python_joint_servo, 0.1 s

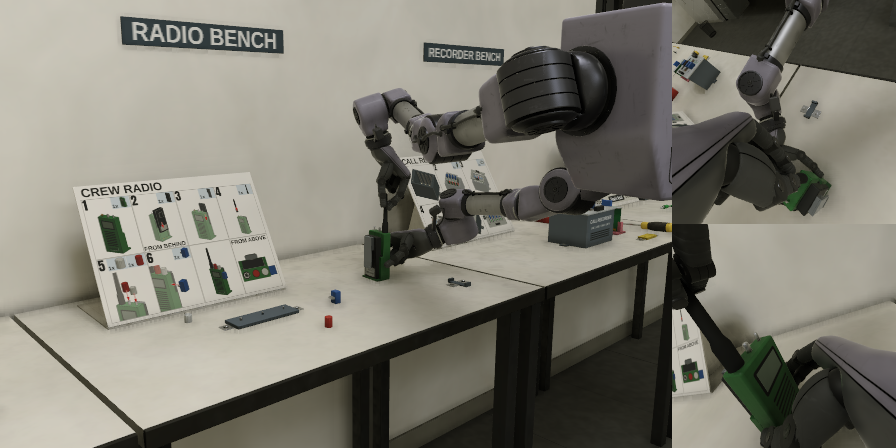R joints 48 -15 34 54 -47 -6, 678 104 844, -14 85 -50, 99 17 1, 54, tips 15 13 124, 24 82 125, 5 81 125, -12 43 55, -28 40 51. L joints 71 -14 37 14 -108 -84, 656 102 992, 6 32 -94, 19 92 33, 0, tips 21 -42 123, 21 -57 126, 5 -50 123, -12 -43 56, -28 -40 51. Torso joints 421. Base. Camera -640 875 1229, 88 -43 -19, -44 -90 -1
right.servo_j([0.844, -0.270, 0.598, 0.938, -0.821, -0.106])
right.gripper.move(0.054)
right.move_thumb(0.015, 0.013, 0.124)
right.move_index(0.024, 0.082, 0.125)
right.move_middle(0.005, 0.081, 0.125)
right.move_ring(-0.012, 0.043, 0.055)
right.move_little(-0.028, 0.040, 0.051)
left.servo_j([1.234, -0.244, 0.644, 0.244, -1.878, -1.466])
left.gripper.move(0.000)
left.move_thumb(0.021, -0.042, 0.123)
left.move_index(0.021, -0.057, 0.126)
left.move_middle(0.005, -0.050, 0.123)
left.move_ring(-0.012, -0.043, 0.056)
left.move_little(-0.028, -0.040, 0.051)
torso.move(0.421)
base.move(0.000, 0.000, 0.000)

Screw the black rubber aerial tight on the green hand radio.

right.servo_j([0.843, -0.270, 0.598, 0.937, -0.822, -0.107])
right.gripper.move(0.039)
right.move_thumb(0.017, 0.047, 0.116)
right.move_index(0.026, 0.066, 0.123)
right.move_middle(0.003, 0.063, 0.121)
left.servo_j([1.217, -0.230, 0.682, 0.279, -1.877, -1.370])
left.move_thumb(0.020, -0.042, 0.123)
left.move_middle(0.005, -0.051, 0.123)
left.move_little(-0.027, -0.040, 0.051)
